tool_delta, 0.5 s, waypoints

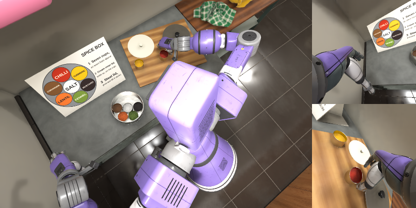R 107 974 597, 11 98 18, -84 0 54, 40, tips 15 9 124, 15 84 125, 6 43 74, -10 40 66. L -278 735 -42, 0 100 0, 84 0 -54, 96, tips 15 12 123, 21 -106 124, 4 -106 125, -13 -107 122. Base. Camera 1060, 5 97 25, 100 -5 0

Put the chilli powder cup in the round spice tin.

R501500504500500500505t500496500i500505500m500500500r500500500 L500500500
